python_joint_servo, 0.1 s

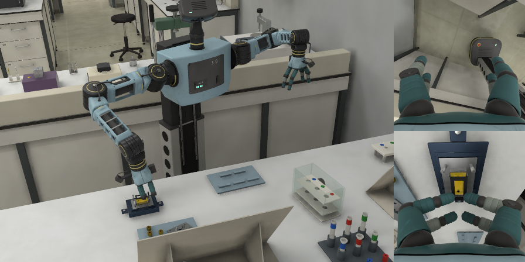R joints 49 93 -64 95 -79 70 20, 397 -487 49, 7 17 -98, -94 35 0, 12, tips 19 -14 109, 19 14 109, -19 11 107, -19 -11 107. L joints 97 110 -77 134 -78 106 -64, 279 402 211, 0 0 -100, 0 -100 0, 112, tips 19 66 131, 19 -66 131, -19 -66 131, -19 66 131. Torso joints 756. Base. Camera 1520 -1048 988, -72 50 -48, 59 81 -4
right.servo_j([0.847, 1.624, -1.114, 1.666, -1.380, 1.230, 0.350])
right.gripper.move(0.012)
right.move_thumb(0.019, -0.014, 0.109)
right.move_index(0.019, 0.014, 0.109)
right.move_middle(-0.019, 0.011, 0.107)
right.move_ring(-0.019, -0.011, 0.107)
left.servo_j([1.696, 1.913, -1.340, 2.337, -1.355, 1.851, -1.121])
left.gripper.move(0.112)
left.move_thumb(0.019, 0.066, 0.131)
left.move_index(0.019, -0.066, 0.131)
left.move_middle(-0.019, -0.066, 0.131)
left.move_ring(-0.019, 0.066, 0.131)
torso.move(0.756)
base.move(0.000, 0.000, 0.000)

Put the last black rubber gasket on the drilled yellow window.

right.servo_j([0.831, 1.611, -1.127, 1.663, -1.397, 1.200, 0.355])
right.gripper.move(0.000)
right.move_thumb(0.019, -0.012, 0.108)
right.move_index(0.019, 0.010, 0.107)
right.move_middle(-0.019, 0.012, 0.108)
right.move_ring(-0.019, -0.012, 0.108)
